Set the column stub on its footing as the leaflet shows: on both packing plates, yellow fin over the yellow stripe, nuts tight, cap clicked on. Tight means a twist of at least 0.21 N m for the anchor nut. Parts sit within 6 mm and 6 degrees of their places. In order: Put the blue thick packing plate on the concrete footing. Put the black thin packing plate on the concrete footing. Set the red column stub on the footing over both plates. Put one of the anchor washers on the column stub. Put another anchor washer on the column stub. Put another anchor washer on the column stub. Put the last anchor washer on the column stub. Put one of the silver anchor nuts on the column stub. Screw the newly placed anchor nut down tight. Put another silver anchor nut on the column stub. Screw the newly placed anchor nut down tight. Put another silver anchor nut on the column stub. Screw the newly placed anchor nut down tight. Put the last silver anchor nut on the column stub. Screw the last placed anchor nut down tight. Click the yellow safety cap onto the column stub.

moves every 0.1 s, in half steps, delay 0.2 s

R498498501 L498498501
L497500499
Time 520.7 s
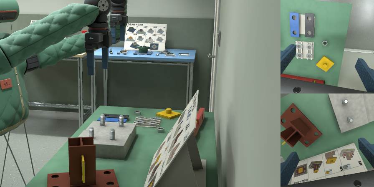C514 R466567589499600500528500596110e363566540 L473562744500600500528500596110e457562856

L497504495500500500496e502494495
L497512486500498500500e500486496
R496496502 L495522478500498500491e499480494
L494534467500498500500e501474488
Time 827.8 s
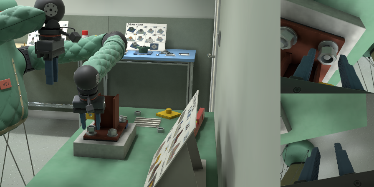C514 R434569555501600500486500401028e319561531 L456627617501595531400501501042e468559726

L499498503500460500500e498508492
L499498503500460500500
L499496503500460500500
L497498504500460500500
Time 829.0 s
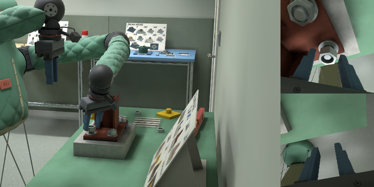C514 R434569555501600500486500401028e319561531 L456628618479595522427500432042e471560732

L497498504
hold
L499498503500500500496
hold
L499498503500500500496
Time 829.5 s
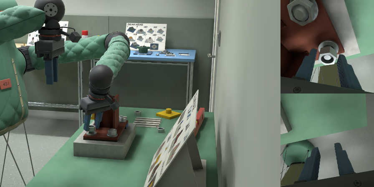C514 R434569555501600500486500401028e319561531 L456628618479595522428500431038e471561732

hold
L497496504500500500496
hold
L497496504499500498496
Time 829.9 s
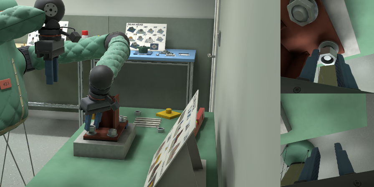C514 R434569555501600500486500401028e319561531 L456628618479595522428500431030e471561732

hold
L497496504500500500500
hold
hold
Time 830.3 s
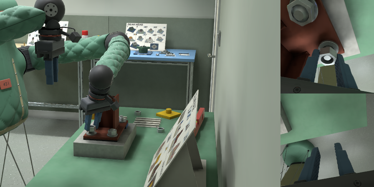C514 R434569555501600500486500401028e319561531 L456628618479595522428500431029e471560732

L497496504500516500500
L497496504500532500500
L497496504500540500500
L497496504500542500500
L497496504500542500500
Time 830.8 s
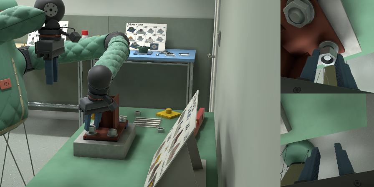C514 R434569555501600500486500401028e319561531 L456628618482595524420500440029e471561731

L497496504500540500500
L497496504500540500500
L497496504500540500500
L497496504500540500500
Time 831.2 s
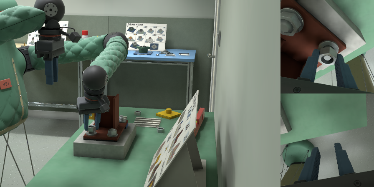C514 R434569555501600500486500401028e319561531 L456628617490595528406500466029e470561728

L496496502500540500500
L496496502502542499500
L496496502502540499500
L496496502500540500500
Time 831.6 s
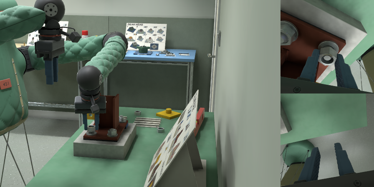C514 R434569555501600500486500401028e319561531 L456628617500595530400501499029e469560726

L496496502500540500500
L495496503500542500500
L495496503500540500500
L495496503501542502500
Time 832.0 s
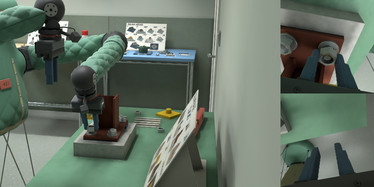C514 R434569555501600500486500401028e319561531 L456628617509595529404501528029e469559727

L495496503501542502500e495500491
L495496503500542500500
L495496503500540500500
L495496503503540501500
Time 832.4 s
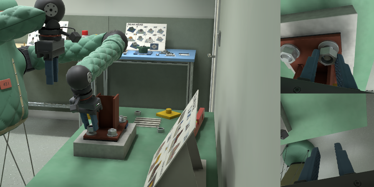C514 R434569555501600500486500401028e319561531 L457628617517595525415501553029e469558727

L495496503503540501500
L493496504500542500500
L493496504500540500500
L493496504501540502500
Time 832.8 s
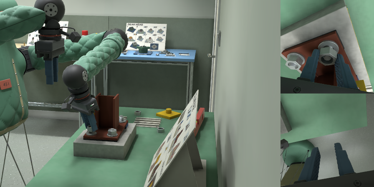C514 R434569555501600500486500401028e319561531 L457628617524595520434501575029e469557729

L492496502501542502500
L493496504503540501500
L493498504503538501500
L493498504501524502500
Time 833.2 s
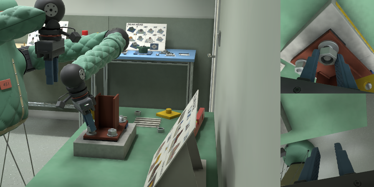C514 R434569555501600500486500401028e319561531 L457628617529595512459501591029e470556733

L493498504501508502500
hold
hold
L499496503500500500500
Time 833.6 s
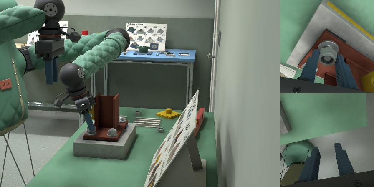C514 R434569555501600500486500401028e319561531 L456628616531595507476501597029e471556735

hold
hold
hold
L497496504500500500514
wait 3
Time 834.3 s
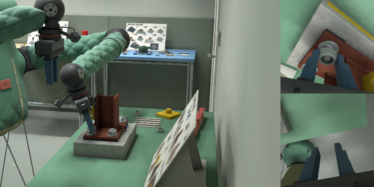C514 R434569555501600500486500401028e320561531 L456628616531595507476501597029e471557735

L497498504500494500500
L495498503501480502500
L493496504501466502500
L495496503500460500500
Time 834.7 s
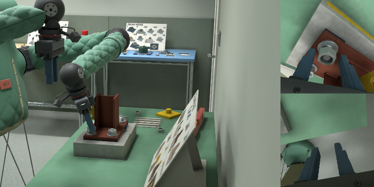C514 R434569555501600500486500401028e320561531 L456628617530595508473501596043e471557734

L497496504500460500500
L499496503500460500500
L499496503500460500500
L499498503500460500500
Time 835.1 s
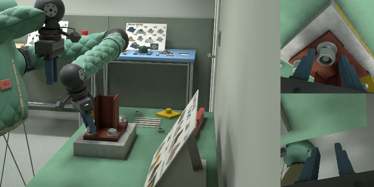C514 R434569555501600500486500401028e320561531 L456628617527595516450500586043e470557731

L497498504497460499500
L497496504499462498500
L500496504500462500500
L499498503500460500500
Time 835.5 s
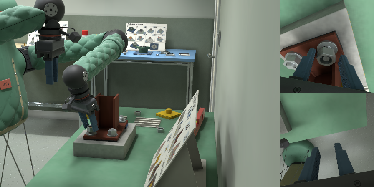C514 R434569555501600500486500401028e320561531 L456628617521595522426501567043e469558729

L499498503500460500500
L499496503500460500500
L497496504498460501500
L496496502498460501500
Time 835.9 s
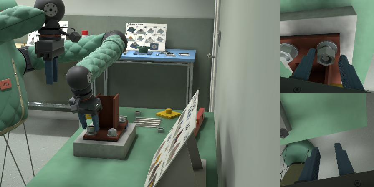C514 R434569555501600500486500401028e320561531 L456628617513595528409500542043e469559727

L498496501500460500500
L499496503500462500500
L497498504500460500500
L497498504500460500500
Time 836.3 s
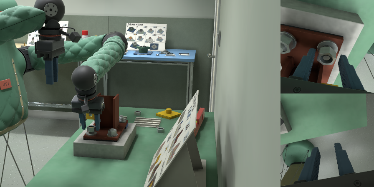C514 R434569555501600500486500401028e320561531 L456628617504595530401500514043e469560726

L497498504500462500500
L499496503500460500500
L499496503500460500500
L499496503498460501500e500506496
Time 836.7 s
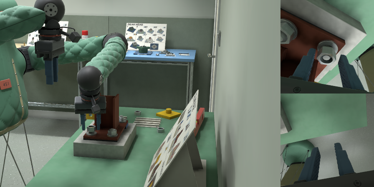C514 R434569555501600500486500401028e320561531 L456628618494595530402500481043e469562727

L499496503497462499500
L496494502499460498500
L496496502500460500500
L498496501500460500500
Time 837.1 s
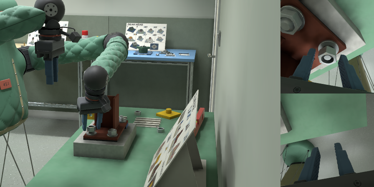C514 R434569555501600500486500401028e320561531 L456628618487595527410500456043e470561729

L499498503498466501500
hold
L499496503500496500500
hold
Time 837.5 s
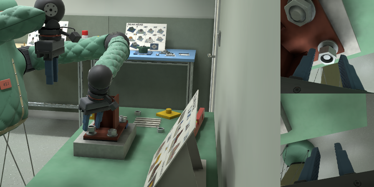C514 R434569555501600500486500401028e319561531 L456628618480595522426500432043e471561732

hold
L499498503500496500496
L499498503500494500500
hold
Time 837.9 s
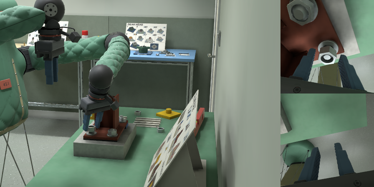C514 R434569555501600500486500401028e319561531 L456628618479595522428500431043e471561732

L499496503500498500496
hold
L499496503500500500496
hold
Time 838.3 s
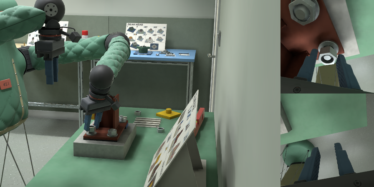C514 R434569555501600500486500401028e319561531 L456628618479595521430500429035e471561732

L498498501498500501496
hold
L499498503500500500496
hold
